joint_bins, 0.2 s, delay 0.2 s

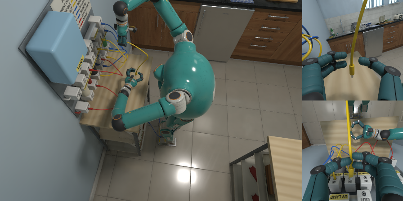R joints 141 57 -89 92 131 -98 -24, 388 -88 1257, 4 0 -100, 1 100 0, 0, tips 0 -11 130, 12 6 132, -12 6 131. L joints 84 49 -98 110 31 29 111, 328 -98 981, -21 -97 -8, -94 23 -27, 24, tips 0 21 129, 12 -20 130, -12 -20 130. Torso joints 476. Base. Camera 94 749 2109, 7 -48 -88, -99 -15 0

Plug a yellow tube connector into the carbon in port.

128 128 128 128 128 128 128 0 128 128 128 128 128 128 128 128 128 128 128 128 128 128 128 128 50 128 128 128 128 128 128 128 128 128 128 128 128 128
